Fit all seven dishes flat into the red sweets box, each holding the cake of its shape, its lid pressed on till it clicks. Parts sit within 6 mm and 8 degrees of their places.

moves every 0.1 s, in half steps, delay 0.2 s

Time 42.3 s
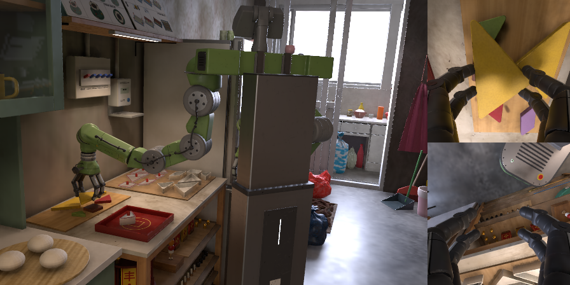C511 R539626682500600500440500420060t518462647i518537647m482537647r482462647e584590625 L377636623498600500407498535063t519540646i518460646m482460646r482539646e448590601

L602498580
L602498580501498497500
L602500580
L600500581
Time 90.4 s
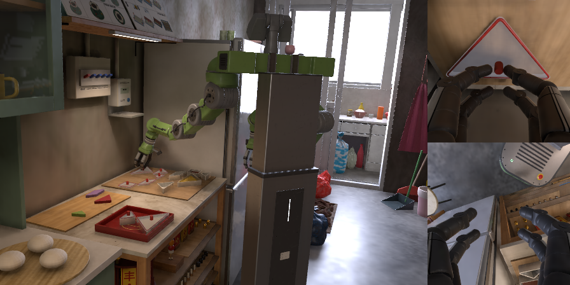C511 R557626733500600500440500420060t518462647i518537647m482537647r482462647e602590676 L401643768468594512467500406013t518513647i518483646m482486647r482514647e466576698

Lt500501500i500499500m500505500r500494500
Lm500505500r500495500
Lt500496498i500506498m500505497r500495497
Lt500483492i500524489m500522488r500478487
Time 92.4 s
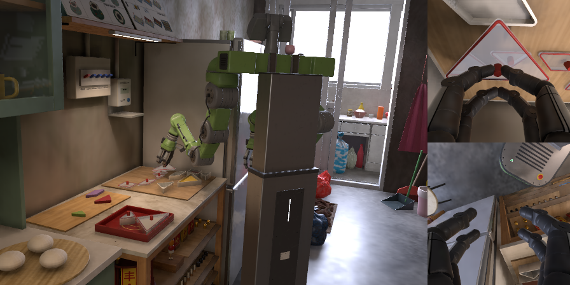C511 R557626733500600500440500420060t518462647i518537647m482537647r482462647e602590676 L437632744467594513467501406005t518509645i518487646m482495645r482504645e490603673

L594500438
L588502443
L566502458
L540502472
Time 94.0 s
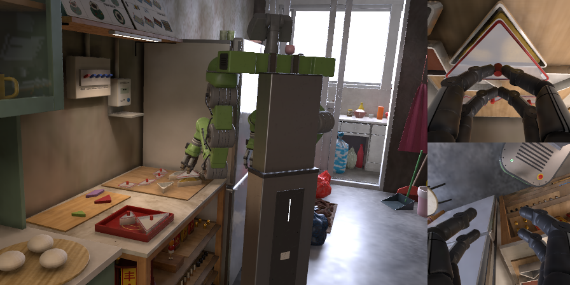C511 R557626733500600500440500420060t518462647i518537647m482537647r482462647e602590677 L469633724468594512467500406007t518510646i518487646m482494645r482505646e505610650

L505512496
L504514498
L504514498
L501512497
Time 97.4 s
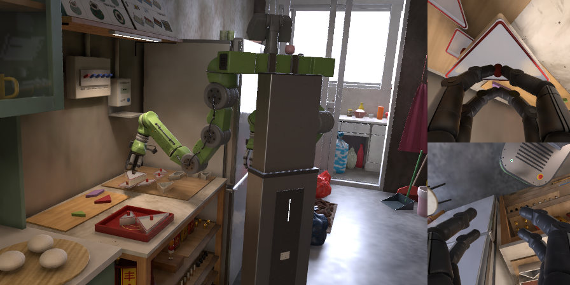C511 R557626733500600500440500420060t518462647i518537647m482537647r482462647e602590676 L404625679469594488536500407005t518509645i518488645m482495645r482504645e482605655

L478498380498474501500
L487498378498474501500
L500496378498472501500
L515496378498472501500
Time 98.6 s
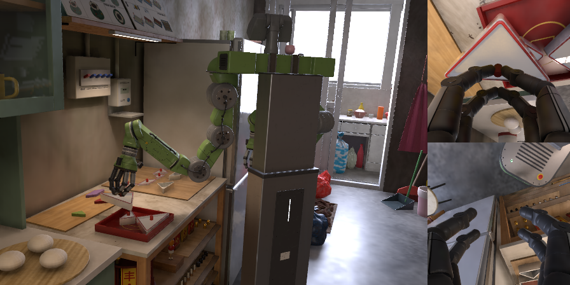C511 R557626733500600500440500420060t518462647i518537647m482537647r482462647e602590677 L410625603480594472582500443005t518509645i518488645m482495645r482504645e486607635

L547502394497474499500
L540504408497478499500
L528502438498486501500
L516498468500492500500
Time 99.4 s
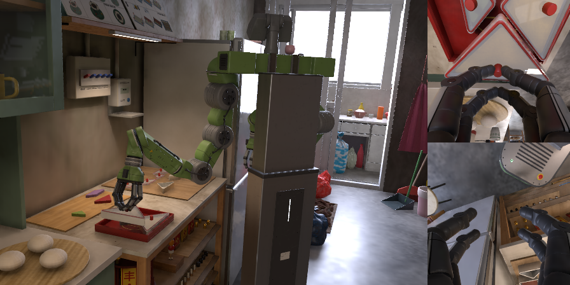C511 R557626733500600500440500420060t518462647i518537647m482537647r482462647e602590677 L424627569489594468595500467005t518509645i518488645m482495645r482504645e486607626

hold
L501500502500498500500
L501504502499496503500
L501512502
L501518502
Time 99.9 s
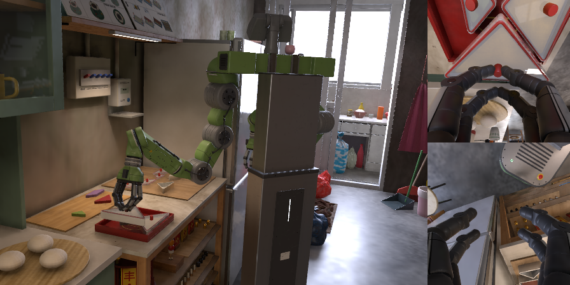C511 R557626733500600500440500420060t518462647i518537647m482537647r482462647e602590677 L424627569490594468595500468005t518509645i518488645m482495645r482504645e486607626

L501520502500498500500
L501518502
L503520501
L503520501
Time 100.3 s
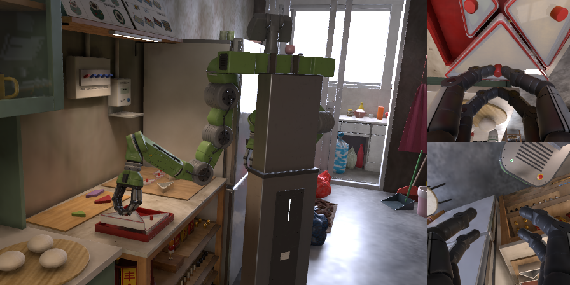C511 R557626733500600500440500420060t518462647i518537647m482537647r482462647e602590677 L423632569489594467595500470005t518509645i518488645m482495645r482504645e487608627

L503520501
L503520501
L502514499
L502508499
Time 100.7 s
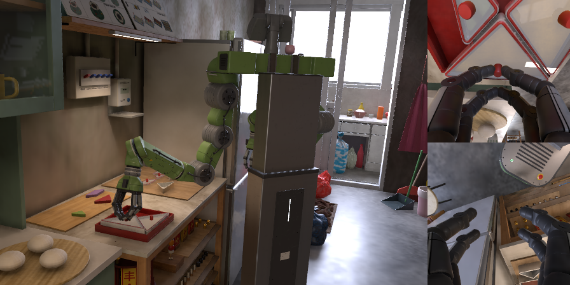C511 R557626733500600500440500420060t518462647i518537647m482537647r482462647e602590677 L423637569490594467595500470005t518509645i518488645m482495645r482504645e489609628

hold
hold
L502500499
hold
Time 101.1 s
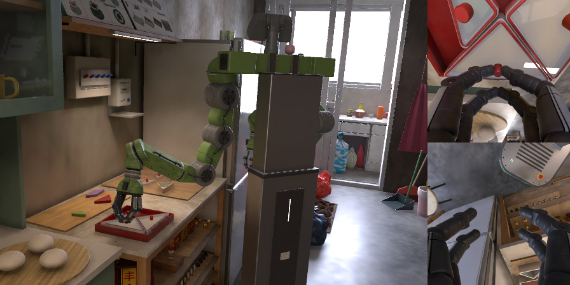C511 R557626733500600500440500420060t518462647i518537647m482537647r482462647e602590677 L423639569489594467595500470005t518509645i518488645m482495645r482504645e490609629

L502502499t501477487i499533480m500531479r500469478
L502500499t500492496i500512495m500512494r500488494
Lt500501500i500500501m500500501r500500501
L501498497t500501500i500499500m500499500r500501500
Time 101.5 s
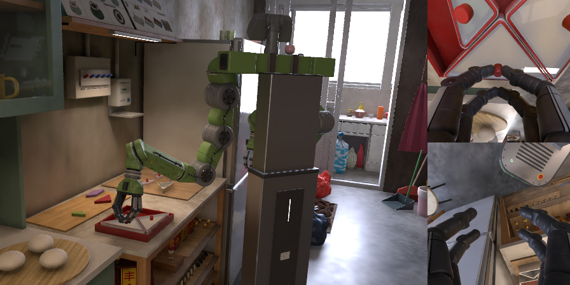C511 R557626733500600500440500420060t518462647i518537647m482537647r482462647e602590677 L423639570489594467595500470005t518509645i518488645m482495645r482504645e490609629

Lt500501500i500499500m500499500r500501500
Lt500501500i500498500m500499499r500501499
L502498499t500506500i500495500m500493500r500506500
L503488501t500514500i500487500m500485500r500516500
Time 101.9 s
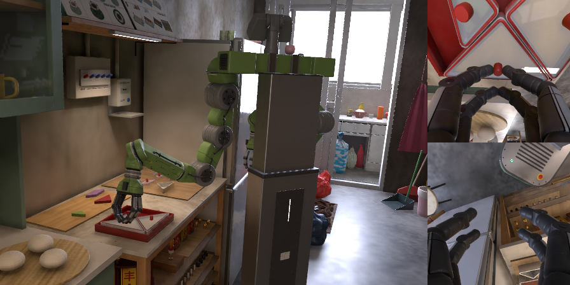C511 R557626733500600500440500420060t518462647i518537647m482537647r482462647e602590677 L423639569489594467595500470011t518512646i518485646m482492646r482507646e490609629

L503478501t500512501i500487500m500485501r500517501
L499472503500508500500t500507501i500493501m500489501
L494472505502520499500i500500501m500494501
L486482509504540498500
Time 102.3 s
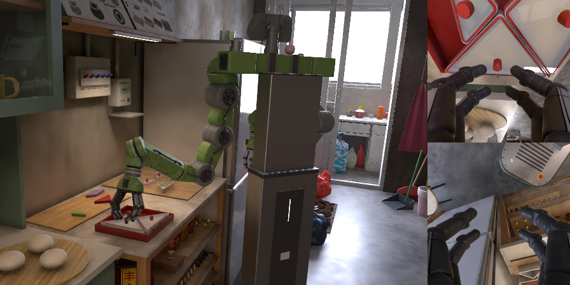C511 R557626733500600500440500420060t518462647i518537647m482537647r482462647e602590677 L423636569489594467595500469035t518525646i518473646m482479646r482521646e489609628

L479494512504560498500
L475498516505572497500r500501500
L473498517505576496500
L470498516505576496500
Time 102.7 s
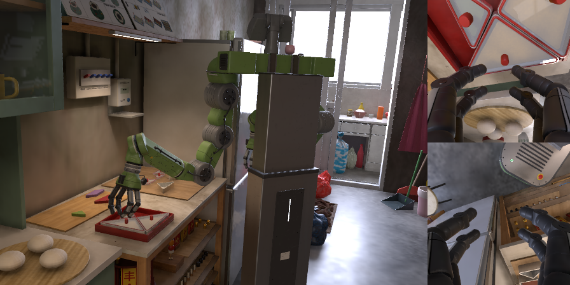C511 R557626733500600500440500420060t518462647i518537647m482537647r482462647e602590677 L419633572480595475579500438034t518525647i518475647m482475647r482525647e488608627

L470498516503576496500
L471498518502576495500
L470498516502578495500
L471498518502578495500
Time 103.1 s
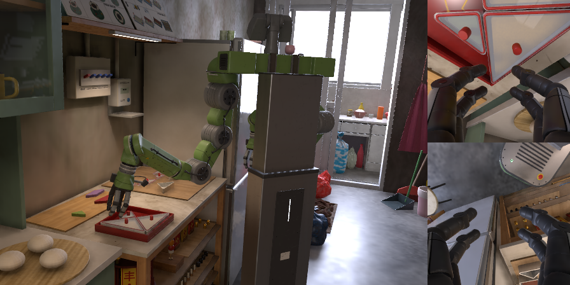C511 R557626733500600500440500420060t518462647i518537647m482537647r482462647e602590677 L412633576474596491532500405034t518525647i518475647m482475647r482525647e485606624

L470498516500578496500
L468498517497578495500
L469498519497576495500
L469498519497576495500
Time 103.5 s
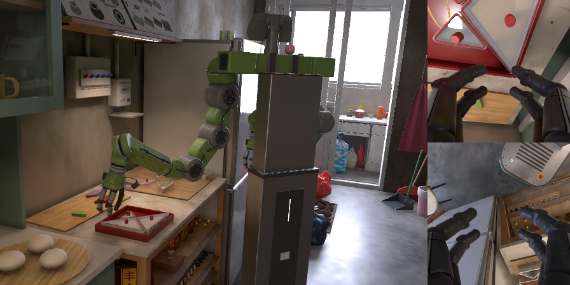C511 R557626733500600500440500420060t518462647i518537647m482537647r482462647e602590677 L405633580478597507473501404034t518525647i518475647m482475647r482525647e478602619

L471496518496578497500
L471496518496578497500
L469496519495576498500
L470498521495576498500
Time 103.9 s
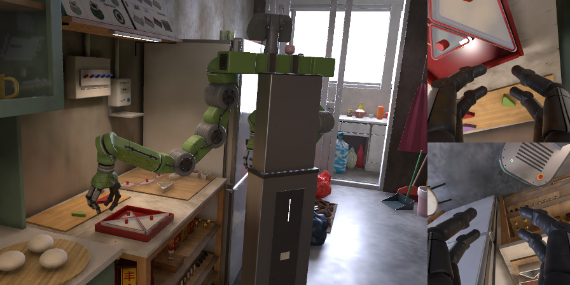C511 R557626733500600500440500420060t518462647i518537647m482537647r482462647e602590677 L399633584487598514429501429034t518525647i518475647m482475647r482525647e469595615

L469498519493576499500e461476503
L469498519494576501500e463478506
L470498521494576501500e467476509
L470496521494578501500e468474511
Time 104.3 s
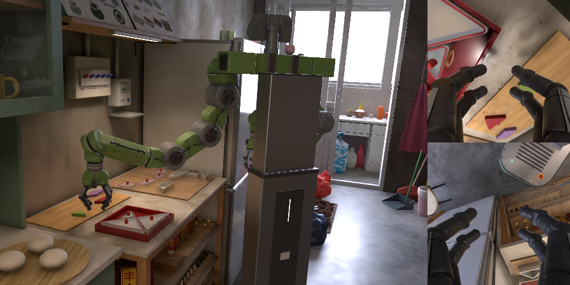C511 R557626733500600500440500420060t518462647i518537647m482537647r482462647e602590677 L392633589499599514401501487034t518525647i518475647m482475647r482525647e460589615

L470498521495578503500e470480512
L470498521495576504500
L472498520494576505500
L471496518494576505500
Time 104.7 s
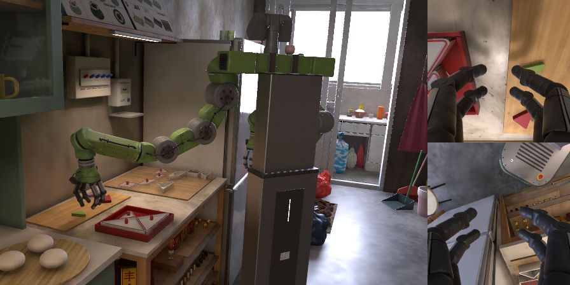C511 R557626733500600500440500420060t518462647i518537647m482537647r482462647e602590677 L386633592505599510408501538034t518525647i518475647m482475647r482525647e453583617

L472498520496576506500
L472500520499576507500
L472502520498576505500
L473504517498574505500
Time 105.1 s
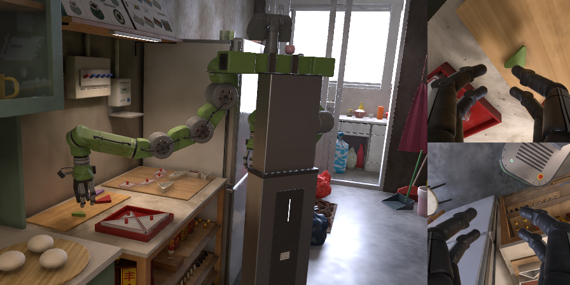C511 R557626733500600500440500420060t518462647i518537647m482537647r482462647e602590677 L379633597505600503444500583034t518525647i518475647m482475647r482525647e448580620

L475502516499568507500
L484502512501548506500
L492500506500526504500
L499498503499512503500
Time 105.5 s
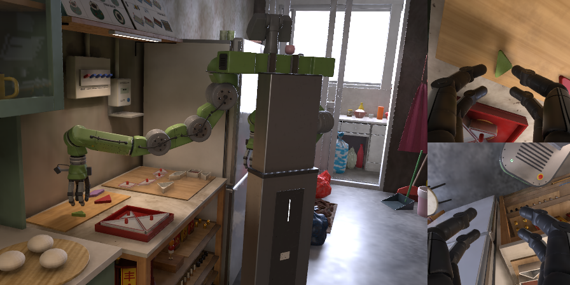C511 R557626733500600500440500420060t518462647i518537647m482537647r482462647e602590677 L372635601502600500501500600034t518525647i518475647m482475647r482525647e445577622

hold
hold
L502498499
L502500499
L502508499
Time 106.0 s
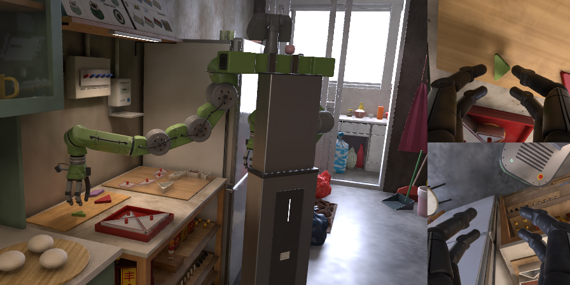C511 R557626733500600500440500420060t518462647i518537647m482537647r482462647e602590677 L371635602500600500509500600034t518525647i518475647m482475647r482525647e445577623

L502520499
L502540499
L503554501
L503546501
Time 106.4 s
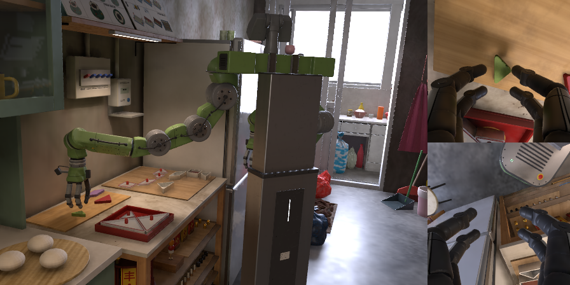C511 R557626733500600500440500420060t518462647i518537647m482537647r482462647e602590677 L371637601500600500509500600034t518525647i518475647m482475647r482525647e445578623

L503528501501500502500
L502512499
hold
hold
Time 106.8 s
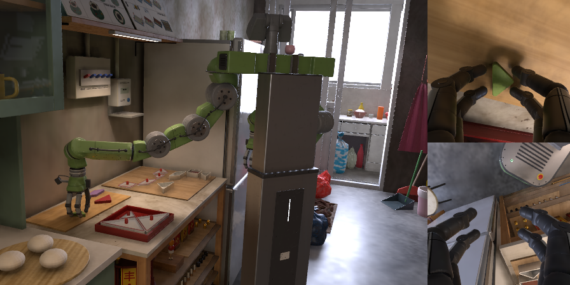C511 R557626733500600500440500420060t518462647i518537647m482537647r482462647e602590677 L371647602500600500509500600034t518525647i518475647m482475647r482525647e445579623

L503498501
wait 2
Lt500494500i500506500m500506500r500494500
Lt500489500i500512500m500512500r500489500
Lt500488500i500513500m500513500r500488500
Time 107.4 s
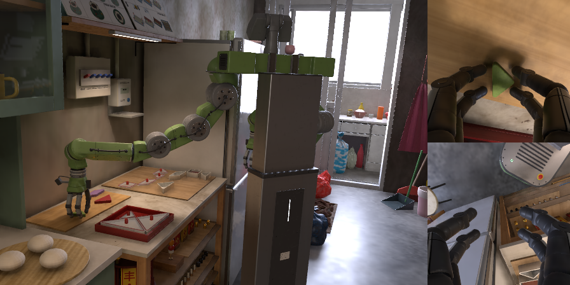C511 R557626733500600500440500420060t518462647i518537647m482537647r482462647e602590677 L371647602500600500509500600034t518525647i518475647m482475647r482525647e445580623

Lt500495500i500505500m500505500r500494500
Lt500496498i500507497m500506497r500494497
Lt500492496i500513494m500512494r500488495
Lt500489495i500517492m500517492r500484493
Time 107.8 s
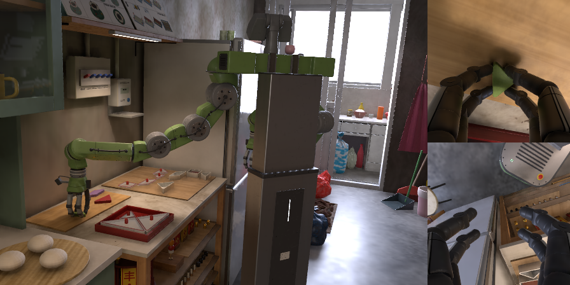C511 R557626733500600500440500420060t518462647i518537647m482537647r482462647e602590677 L371647602500600500509500600015t518515647i518484648m482484648r482517647e445580623

hold
L502492499i500515494m500514495
L502482499i500514494
L507468506500498500500
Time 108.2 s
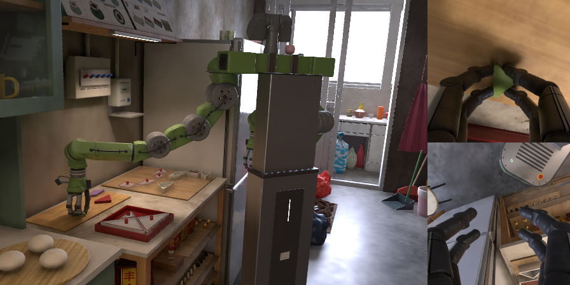C511 R557626733500600500440500420060t518462647i518537647m482537647r482462647e602590677 L371647602500600500509500600012t519514646i518486646m482486646r482516646e445580623

L514452516500496500500m500514494
L528450540500490500500
L544460570502484499500
L560476593501478497500
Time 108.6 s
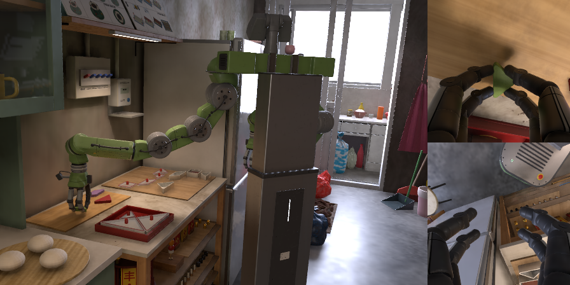C511 R557626733500600500440500420060t518462647i518537647m482537647r482462647e602590677 L371643603500600500508500600012t519514646i518486646m482486646r482516646e447580624

L567490603501476497500
L567498605501476497500
L566502606501474497500
L565502604501474497500
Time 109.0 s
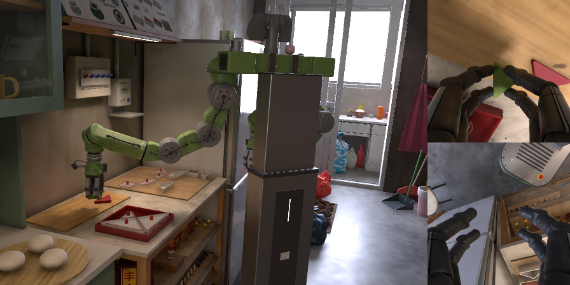C511 R557626733500600500440500420060t518462647i518537647m482537647r482462647e602590677 L383635621499600500493500600012t519514646i518486646m482486646r482516646e459588633

L567500605501476497500
L568500607501476497500
L567500605501476497500
L567500605502476499500e546506527
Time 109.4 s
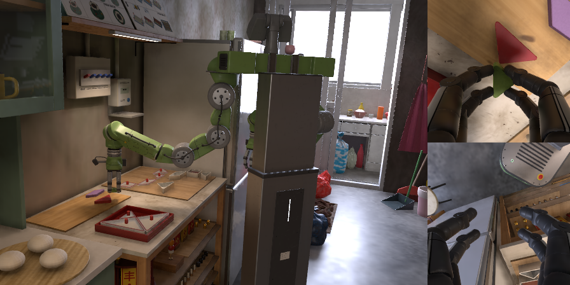C511 R557626733500600500440500420060t518462647i518537647m482537647r482462647e602590677 L397635644499600500474500597012t519514646i518486646m482486646r482516646e472594642

L567500605502474499500
L567500605502474499500
L567500605501476497500
L567500605501476497500
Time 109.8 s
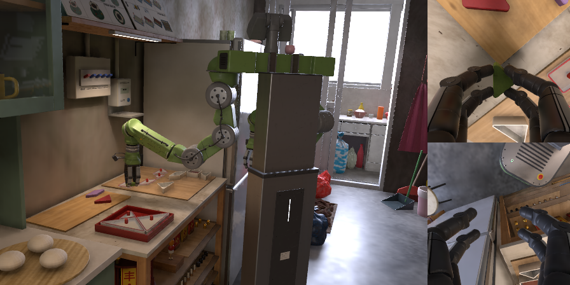C511 R557626733500600500440500420060t518462647i518537647m482537647r482462647e602590677 L412635667499600500457500590012t519514646i518486646m482486646r482516646e483597647

L567500605502476499500
L572500601502476499500
L577500598502474499500
L581500592502474499500
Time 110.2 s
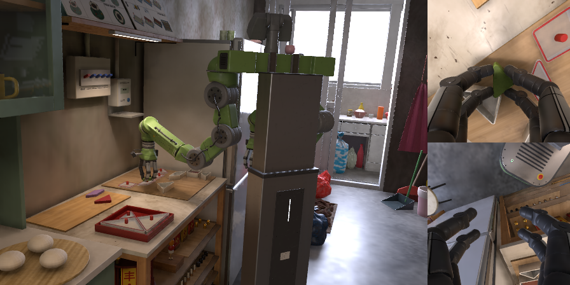C511 R557626733500600500440500420060t518462647i518537647m482537647r482462647e602590677 L424635687499600499443500582012t519514646i518486646m482486646r482516646e488599652

L588498587502476499500
L593498584502476499500
L594500582502476499500
L596500581501476497500
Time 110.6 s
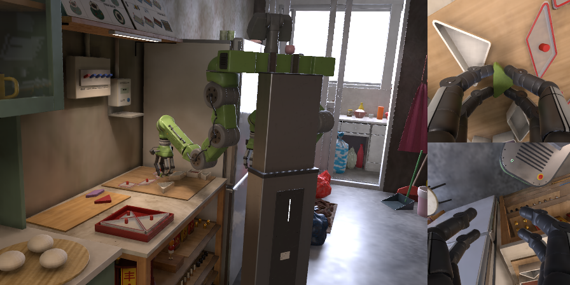C511 R557626733500600500440500420060t518462647i518537647m482537647r482462647e602590677 L444635711499600499427500569012t519514646i518486646m482486646r482516646e492601657

L598498580501474497500i501514495m501513495r501484493
L597498578502474499500
L595500579502476499500
L592498578502476499500
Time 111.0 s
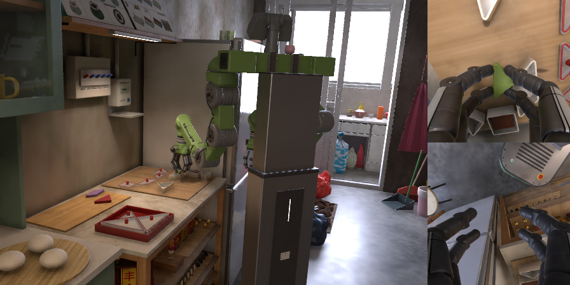C511 R557626733500600500440500420060t518462647i518537647m482537647r482462647e602590676 L464635728499600499416500554012t519514646i518486646m482486646r482516646e496600664

L591498574502478499500
L575498560504482498500
L547498538504488498500
L524498518502494499500
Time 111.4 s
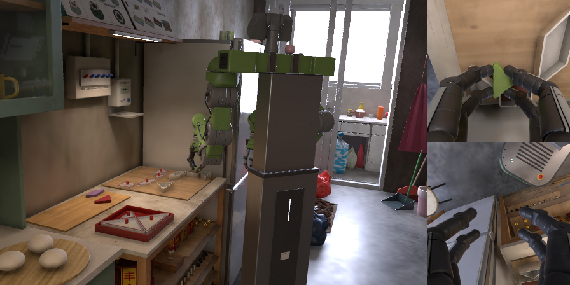C511 R557626733500600500440500420060t518462647i518537647m482537647r482462647e602590676 L485636745499600499407499538012t519514646i518486646m482486646r482515646e500600675

Le502470499
hold
hold
L499498498
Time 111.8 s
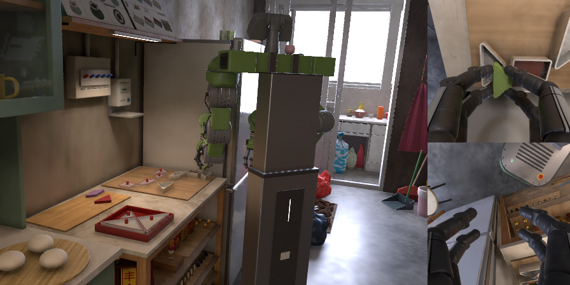C511 R557626733500600500440500420060t518462647i518537647m482537647r482462647e602590676 L492636751499600500405499533012t519514646i518486646m482486646r482515646e502600679

L501500497
L504502494500498500500
L509508487
L513514481501498497500
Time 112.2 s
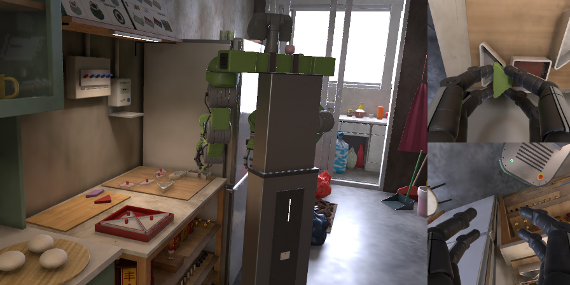C511 R557626733500600500440500420060t518462647i518537647m482537647r482462647e602590676 L492636751499600500405499532012t519514646i518486646m482486646r482515646e502600679

L512518479i501514494m501514495r501485494
L510518484500498500500
L506516490
L503510496
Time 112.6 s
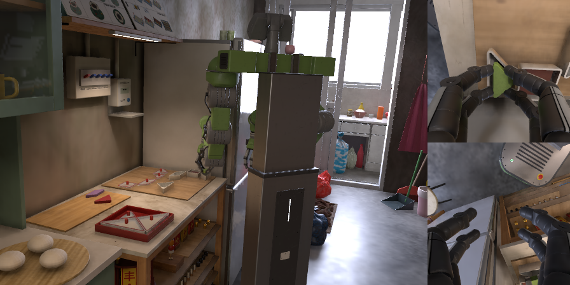C511 R557626733500600500440500420060t518462647i518537647m482537647r482462647e602590676 L494639748501600500405500531012t519514646i518486646m482486646r482515646e503602675

Li501514494m501514494r501485494
Li501514494m501514494r501485494
L501500497i501514494m501514494r501485494
L501500497i501514494m501514495r501484494
Li501514495m501514495r501484494
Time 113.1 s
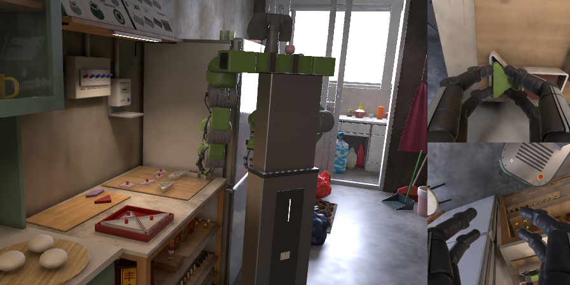C511 R557626734500600500440500420060t518462647i518537647m482537647r482462647e602590676 L495641747500600500405500531012t519514646i518486646m482486646r482515646e503604674

Li501514495m501514495r501484494
Li501514494m501514494r501484493
L499500498i501514494m501514494r501485493
L498500496i501514494m501514494r501485493
Li501514494m501514494r501485493
Li501514495m501514495r501485494
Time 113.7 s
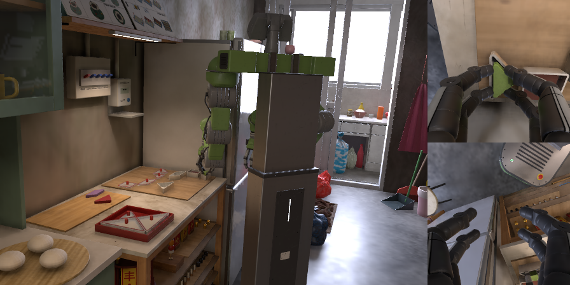C511 R557626733500600500440500420060t518462647i518537647m482537647r482462647e602590676 L495641747500600500405500531012t519514646i518486646m482486646r482515646e503604674

Li501514495m501514495r501484494
Lt499492497i501511496m501510496r501488496
L499498498t500497499i500504499m500504499r500496499
Lt500501500i500499500m500499500r500501500
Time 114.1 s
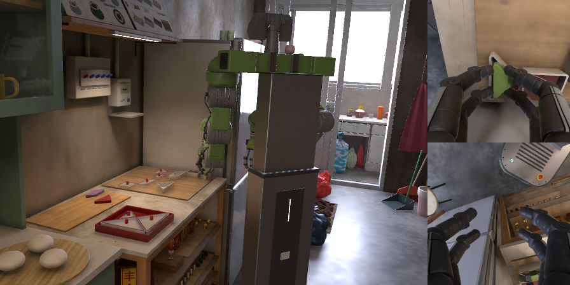C511 R557626733500600500440500420060t518462647i518537647m482537647r482462647e602590676 L494641746500600500405500531012t519514646i518486646m482486646r482515646e503604674

Lt500501500i500499500
L502498499t500502500i500498500m500498500r500502500
Lt500502500i500498500m500498500r500502500
L499496498t500506500i500493500m500494500r500506500
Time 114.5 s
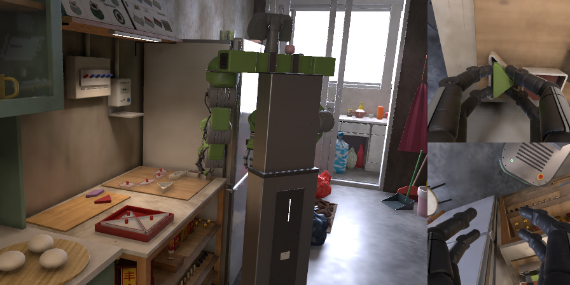C511 R557626733500600500440500420060t518462647i518537647m482537647r482462647e602590676 L494641746500600500405500531015t519516646i518484647m482484646r482517646e503604674

L490486498t500509500i500491500m500491500r500509500
L474476497r500507500
L443470496r500503500
L416470495500502500500r500501500
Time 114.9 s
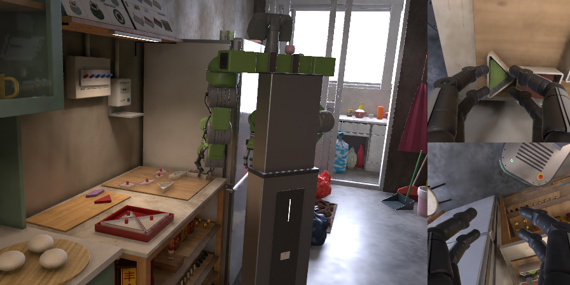C511 R557626733500600500440500420060t518462647i518537647m482537647r482462647e602590676 L493639746500600500405500531030t519524646i518477647m482477647r482524646e503603674

L401480496
L396494496
L395498497
L394498495
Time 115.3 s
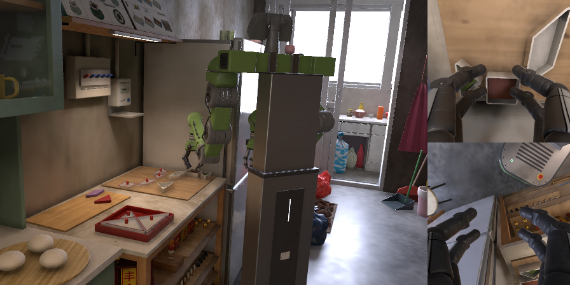C511 R557626733500600500440500420060t518462647i518537647m482537647r482462647e602590676 L477635746501600500405501531035t519526646i518474647m482474647r482526646e497600677

L394498495501502502500
L396498496
L401498496
L407498495
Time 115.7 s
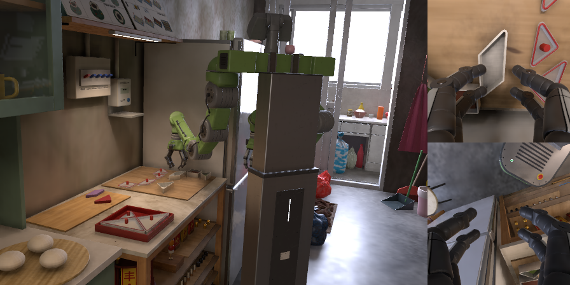C511 R557626733500600500440500420060t518462647i518537647m482537647r482462647e602590676 L454635746501600500405501532036t519526646i518474647m482474647r482526646e486596681

L434496496
L463496497
L488498497
Le502478499
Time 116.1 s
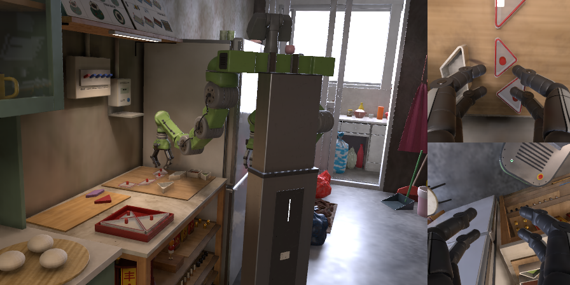C511 R557626733500600500440500420060t518462647i518537647m482537647r482462647e602590676 L433635745501600500405501532036t519526646i518474647m482474647r482526646e477591684

hold
Le502476499
hold
hold
